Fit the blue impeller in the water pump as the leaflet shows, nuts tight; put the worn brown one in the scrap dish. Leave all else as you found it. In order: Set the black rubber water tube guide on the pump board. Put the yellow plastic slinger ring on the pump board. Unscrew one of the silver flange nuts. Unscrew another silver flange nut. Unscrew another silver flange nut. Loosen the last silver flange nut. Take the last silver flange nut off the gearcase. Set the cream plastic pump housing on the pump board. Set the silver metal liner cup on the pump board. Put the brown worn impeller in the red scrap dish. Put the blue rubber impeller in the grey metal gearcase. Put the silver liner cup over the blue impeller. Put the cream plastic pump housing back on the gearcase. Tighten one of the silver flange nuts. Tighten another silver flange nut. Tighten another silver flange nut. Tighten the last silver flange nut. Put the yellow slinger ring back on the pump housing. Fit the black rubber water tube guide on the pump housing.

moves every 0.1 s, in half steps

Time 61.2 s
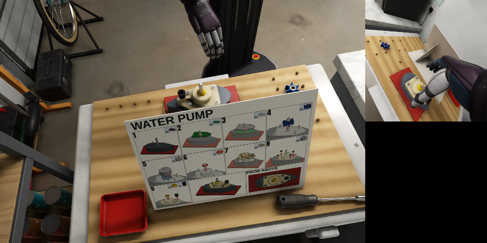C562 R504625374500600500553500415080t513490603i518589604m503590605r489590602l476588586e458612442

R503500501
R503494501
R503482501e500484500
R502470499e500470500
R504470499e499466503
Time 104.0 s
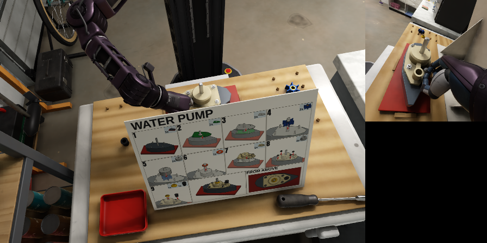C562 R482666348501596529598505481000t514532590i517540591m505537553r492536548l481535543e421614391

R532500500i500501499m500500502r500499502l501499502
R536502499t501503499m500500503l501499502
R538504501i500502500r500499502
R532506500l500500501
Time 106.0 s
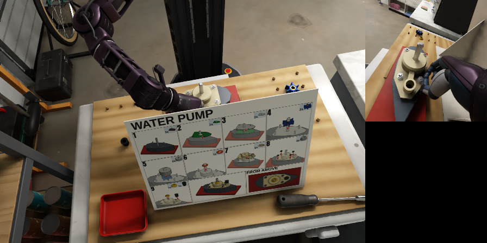C562 R490666346500595530598505482000t514532589i517542590m505537557r492535551l482534546e425615387

R483500481i500499500
R455498487t501505498i501496498m500500499r500500499
R444498506i500496498m500500498r500501498l500500499
R460498525i500496498l500501498
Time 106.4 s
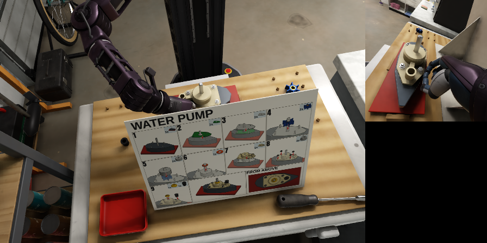C562 R481666345500596530598505482000t514534589i518542591m505537556r492535549l482534545e424615388

R486498533m500500498r500501498
R512498523m500500498r500501498l500501498
R523498508t501503499i500497499m500500498
R528500500t501502499i500499499m500501500r499500500l501499500
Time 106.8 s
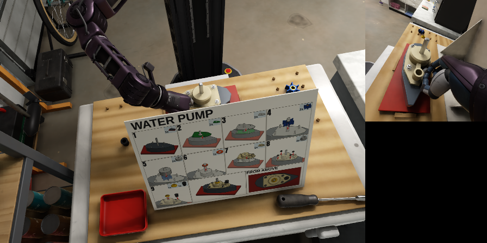C562 R482665348501596529598505481000t514532590i517540591m505537553r492536547l481535543e421614391

R532502498m500500502r500499502l501499502
R536502499t501503499i500502500
R538506499m500499502r500499502e519502485
R532506498m500500502l500499501
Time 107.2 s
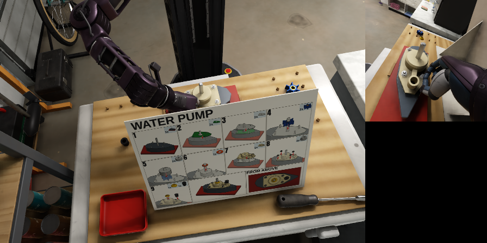C562 R487665347501596529598505482000t514531589i517540589m505537556r492535550l482534545e423614388

R530508496i500502501r500500501
R509508487m500500501
R486508479t501505499i500498499
R478504480t501505499i500496498m500500498r500500499l500501499
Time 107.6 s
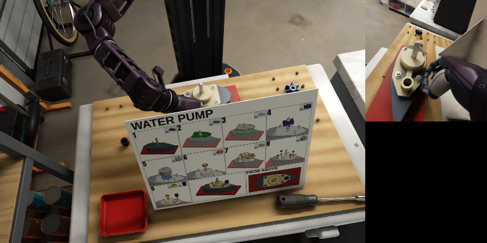C562 R488666344500595530598505482000t514533589i517542591m505537557r492535550l482533546e426615386

R485500487r500500498
Rm500500498l500501498
Rt501505498i500495497m500500498r500501498
Rm500500498
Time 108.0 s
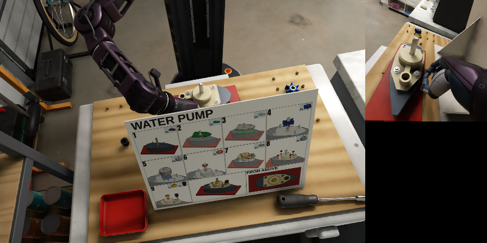C562 R486666343500596530598505482000t514533590i516542591m505537554r492535548l482535544e426615386

Rt501504499i500496498l500501499
R500498502t501502499i501498499m500501500l501500500
Rm500500502r500499501l501500501
Rt501502499m500500503r500499502l501499502
R483498509l500499502
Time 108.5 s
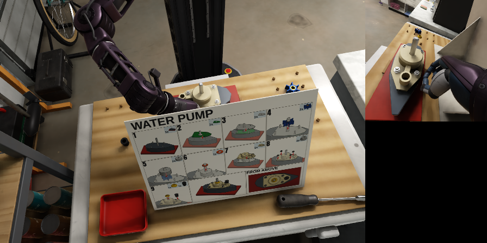C562 R486666343500596530598505482000t514533590i517542591m506537555r492535549l482535544e426615386

R461498521r500500502
R462498529m500500501
R486498533l500500501
R510500523
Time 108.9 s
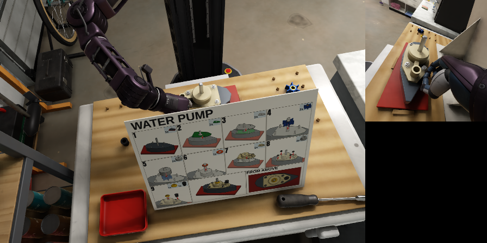C562 R480666348500596529598505482000t514533590i517542591m506537557r492535550l482534546e421613390

R523500508
R528500500t501502499i500499499
R534500497
R538502499t501503499i500502500
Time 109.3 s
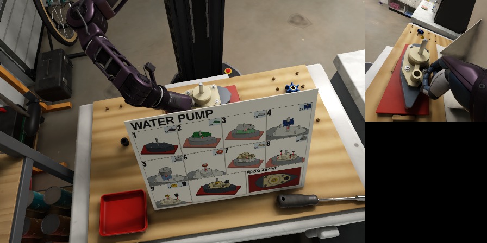C562 R483665347501596529598505481000t514531590i517539590m505537557r492535551l482534546e422614390

R538504501t501503499
R532506502
R532506500
R512504493
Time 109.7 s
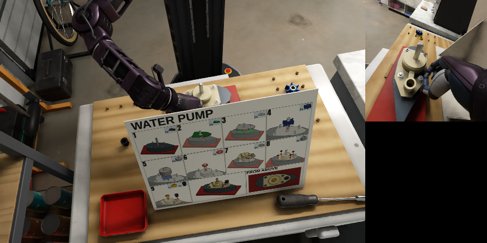C562 R489666346501595530598505482000t514532589i517542590m505537557r492535551l482534546e425615387

R483500481
R455498487
R444498508
R460498525
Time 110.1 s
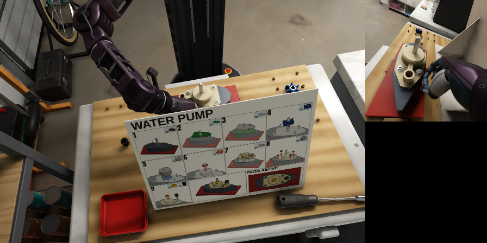C562 R483666345500595530598505482000t514533590i517542591m505537557r492535551l482534546e424615388

R486498531
R512498523i500499499
R523498508
R528500500
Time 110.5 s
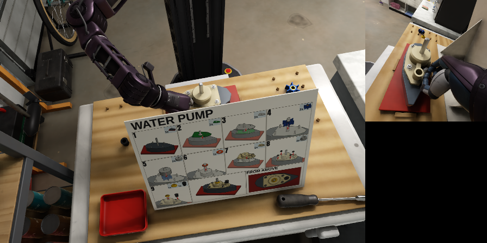C562 R482665348500596529598505481000t514532590i517540590m505537557r492535551l482534546e421614391

R532502498
R536502499e519500485
R536506501
R530506500i500501501
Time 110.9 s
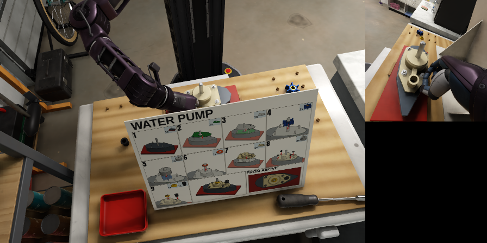C562 R486665347501596529598505481000t514530589i517539589m505537557r492535551l482534546e423614388

R532506498
R515504491
R485500481
R455498489
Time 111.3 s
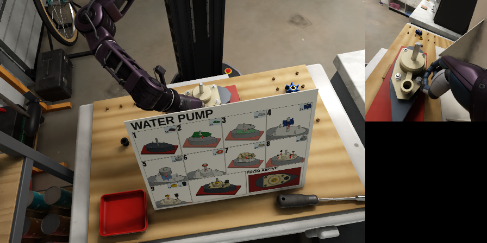C562 R489666345500596530598505482000t514533590i517542591m505537557r492535551l482534546e426615386

R442498508
R460498525
R486496531
R512500523
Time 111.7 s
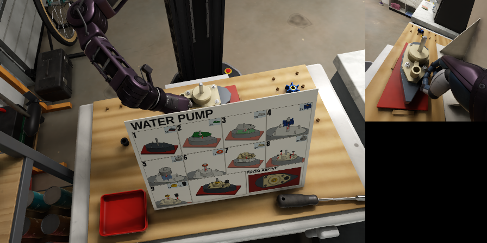C562 R480665348500596529598505482000t514533590i517542591m505537557r492535551l482534546e421613390

R523500508
R528500500
R534500497
R538502499
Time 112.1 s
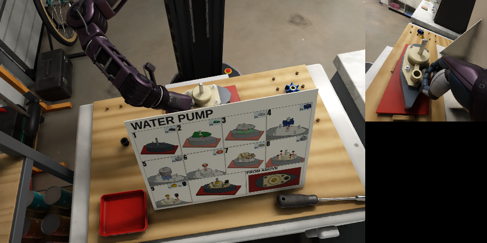C562 R483665347501596529598505481000t514531590i517540590m505537557r492535551l482534546e422614390

R538504501
R530506502
R532504500
R514504493t500503500
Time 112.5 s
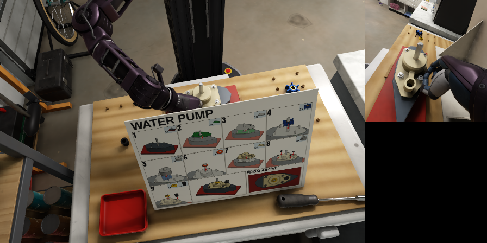C562 R489665346501595530598505482000t514532590i517541590m505537557r492535551l482534546e426615387

R483500481
R455498487
R442498506
R460498525
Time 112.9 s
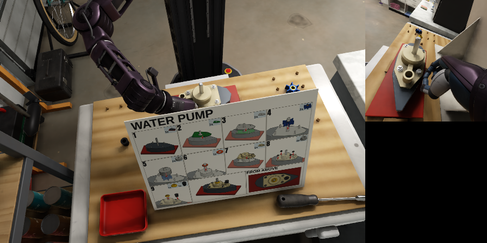C562 R483666345500595530598505482000t514533590i517542591m505537557r492535551l482534546e424615388

R486498533
R512498523t501502499
R523500508i500499499
R528500500
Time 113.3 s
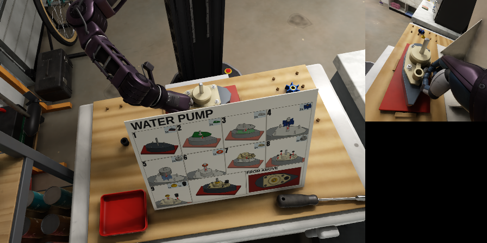C562 R482665348500596529598505481000t514532590i517540590m505537557r492535551l482534546e421614391

R534502499
R536502499
R536504501e519502485
R530506500i500501501
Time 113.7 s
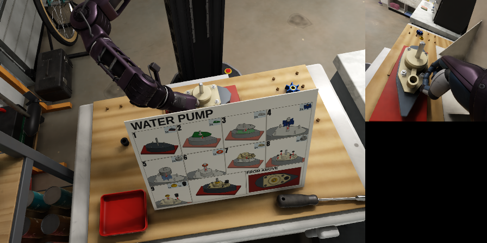C562 R487665347501596529598505481000t514532589i517541589m505537557r492535551l482534546e424614388

R528504500
R507502491
R480498479
R457500487
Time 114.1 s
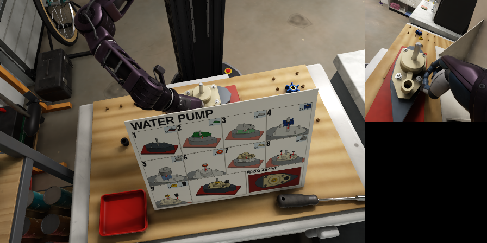C562 R488665345500596530598505482000t514533590i517543591m505537557r492535551l482534546e426615386

R446500508
R460498525i500499499
R486496531
R512498523
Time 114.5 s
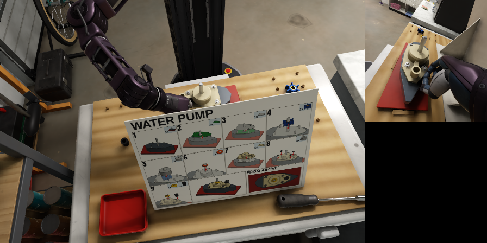C562 R481665347500596529598505482000t514533590i517543590m505537557r492535551l482534546e421613390

R523500508i500498500
R528500500i500499500
R532502500
R536502501
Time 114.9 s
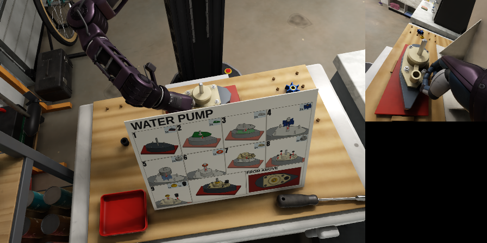C562 R484665347501596529598505481000t514532590i517541590m506537557r492535551l482534546e422614389

R534502501
R530504502
R526504502
R508502493i500499500
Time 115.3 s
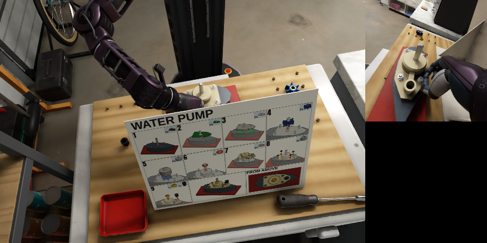C562 R490666347500595530598505482000t514533589i517542590m506537557r492535551l482534546e426615387

R485500481t501505498i500496498m500500499r499500499l500500499
R476498480t501505498m500500498r499500498l500501498
R483498487i501496498
R496498496m500500498r500501498l500501498
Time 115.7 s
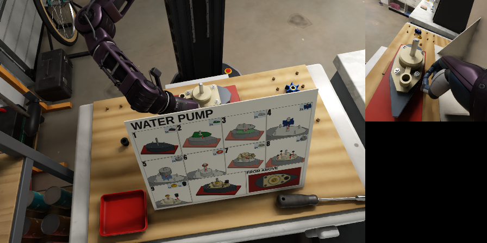C562 R486666343500595530598505482000t514533590i516542591m506537555r491535549l482535544e426615387

Rt501505498i501495498m500500498r500501498
Rt501504499i500497499m500500498
Rt501502500i499499500m499500500r500500501l501500500
Rt501502499m500500502l501499501
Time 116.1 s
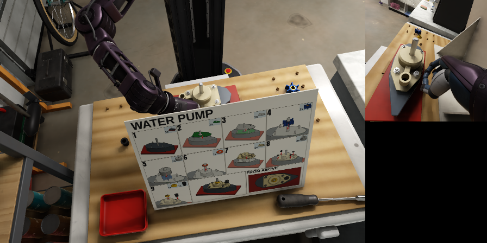C562 R486666343500596530598505482000t514533590i517541591m505537553r491536548l482535543e427615386

R500490504498498500500m500500503r500499502l501499502
R497464508490490497500t501502499i500499499r500499502
R493444515482482495500
R490446523475476494500m500500501l500500501
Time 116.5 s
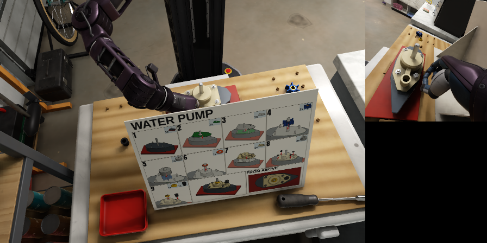C562 R486660344500597524599503487000t514533590i517542591m505537556r491535550l482534545e424613388

R490462529471474494500e462472525
R490476531471472492500
R490484533471472492500
R490492533473472492500
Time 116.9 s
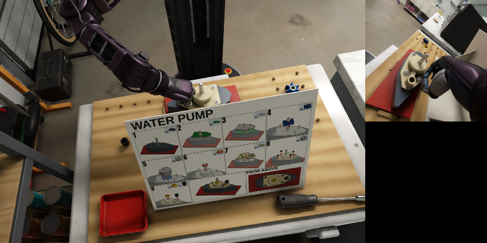C562 R483655349502600505600498505000t514533590i517542591m505537557r491535550l482534546e417609393

R488496533471474492500
R488500531471474492500t500501499
R488502531471474494500
R490504531473472494500
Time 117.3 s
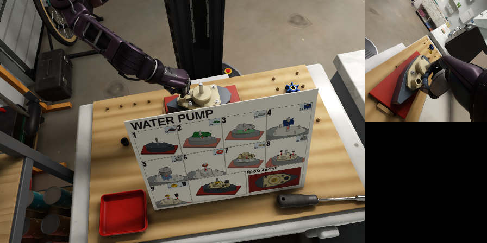C562 R481654354508599486597496524000t514533590i517542591m505537557r491535550l482534546e411606399

R490510531473472492500
R488518531471472492500t501502499
R488528529471474492500
R492538525473474494500
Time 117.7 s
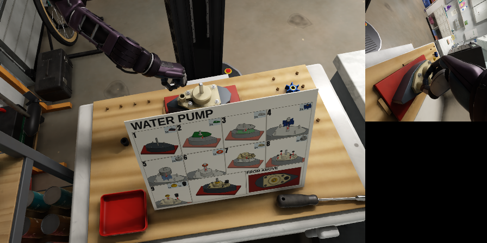C562 R479657359516594470591498542000t514533590i517542591m505537557r491535550l482534546e406603405

R497544516477478494500
R502544504
R506534496
hold
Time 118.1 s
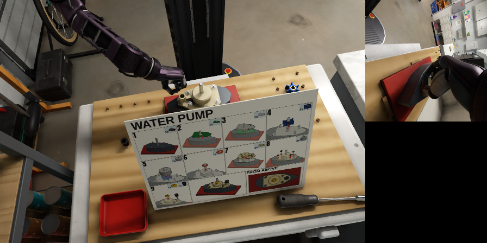C562 R479665360522590463586500551000t514533590i517542591m505537557r491535550l482534546e406605406

R504504498
hold
hold
R515500515i500498499
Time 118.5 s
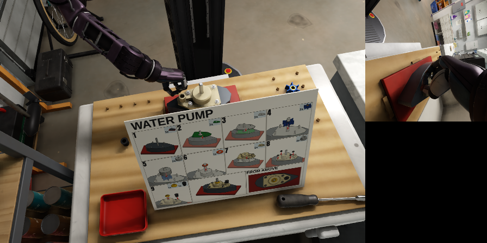C562 R479666360522590463586500550000t514533590i517542591m505537557r491535550l482534546e406605406

R528500528
R539500533
R540498525
R536498503
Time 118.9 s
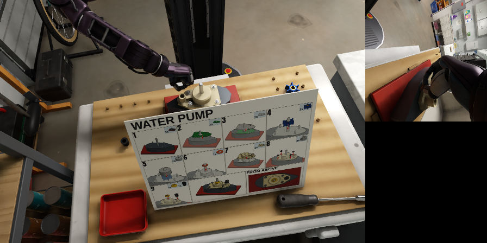C562 R485666365522590463586500550000t514533590i516542591m505537557r491535550l482534546e407606405

R529500482
R512500473
R498500476498500500500
R488500479t500503499i501497498
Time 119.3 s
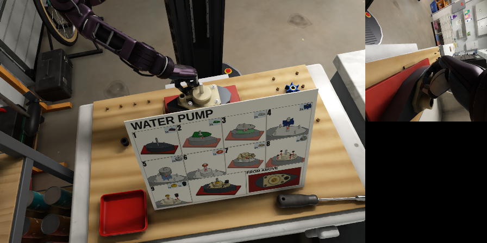C562 R488666362522590463586500551000t516534589i516543591m505537557r491535550l482534546e409609402

R486502477t499503499i501495498m500500499r500500499l500500499
R482502473m500500498r500501498l500501498
R480502471i500494498
R480504477500500500500i500494497m500500498r500501498l500501498
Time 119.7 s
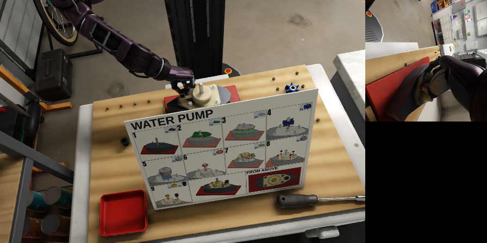C562 R485665360522590462586500551000t516535589i518543591m505537555r491535549l482535544e408608403

R485504487m500500498r500501498
R491504511
R495504534t500503499
R511502545m500501499
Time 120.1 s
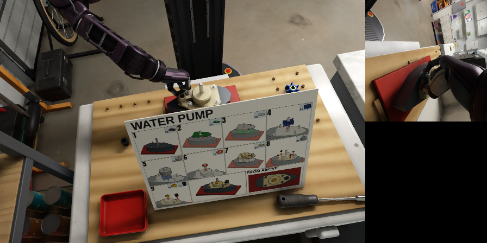C562 R482666360522590462586500551000t515534589i519542591m505537553r492536547l481535543e407607405

R531498538i498496498
R539500511t501504499
R535500483t500502500i498498499
R514500473t501501500m500499502r500499501l501499501
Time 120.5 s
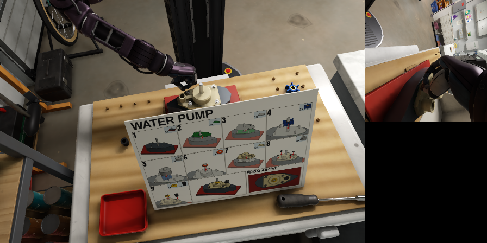C562 R488666363522590462586500551000t514534590i517542591m505538553r492536547l481535543e408608403

R496498476i500498499m500499503r500499502l501499502
R488500479t500501499i501497498m500499503r500499503
R486502477t499503498i501495497m500500501r500500501l500500501
R484502475t499502499m500500499r500500499l500500499
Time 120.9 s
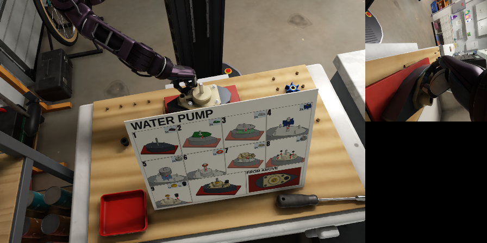C562 R487665361522590463586500551000t517535589i517544591m505537556r492535550l482534545e409609403

R484502475m500500498r500501498l500501499
R484502477i501493497l500501498
R485502485i501494498m500501498r500501499
R489504509t500503499i500495498
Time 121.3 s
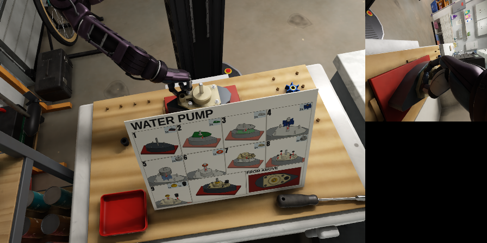C562 R483665358522590462586500551000t515534589i519542590m505537554r492536548l482535543e408608403

R493504535r500500499
R513502545
R533498538t501504499i499495498
R541498511
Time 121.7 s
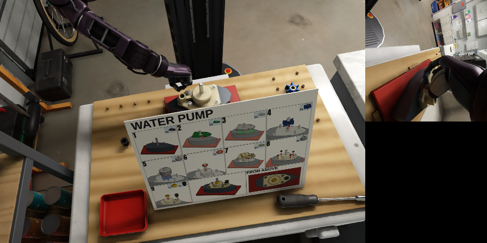C562 R485666365522590462586500551000t514534590i518542591m505538553r492536547l482535543e406607405

R533500484t501501500i499498499m500499501r500500501l500500501
R512500471t500501499m500499502r500499502l501499502
R496500476i499499498m500499503r500499503
R488500479t499502499i500497498m500499503l501499502
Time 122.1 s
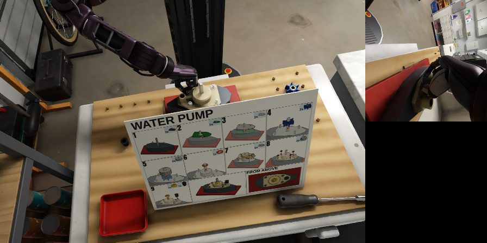C562 R488665362522590462586500551000t516534589i517543591m505537554r492535549l482534544e409609403

R486502477t499504499i500495497m500500501r499500500
R484502475i500493497m500501499r500501499l500500499
R484502475m500500498r500501498
R484502477i501492497m500500498
